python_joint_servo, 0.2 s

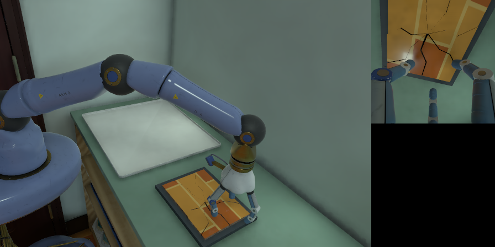R joints 36 60 -16 52 15 70 -37, 517 -424 46, 0 0 -100, 97 -22 0, 83, tips 0 -50 147, 44 25 146, -42 24 147. Torso joints 480. Base. Camera 83 -787 616, 50 71 -50, 84 -54 8
arm.servo_j([0.628, 1.052, -0.287, 0.903, 0.270, 1.215, -0.644])
arm.gripper.move(0.083)
arm.move_thumb(0.000, -0.050, 0.147)
arm.move_index(0.044, 0.025, 0.146)
arm.move_middle(-0.042, 0.024, 0.147)
torso.move(0.480)
base.move(0.000, 0.000, 0.000)

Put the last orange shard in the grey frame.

arm.servo_j([0.632, 1.010, -0.290, 0.920, 0.263, 1.242, -0.651])
arm.gripper.move(0.099)
arm.move_thumb(0.000, -0.058, 0.147)
arm.move_index(0.050, 0.029, 0.147)
arm.move_middle(-0.050, 0.029, 0.147)
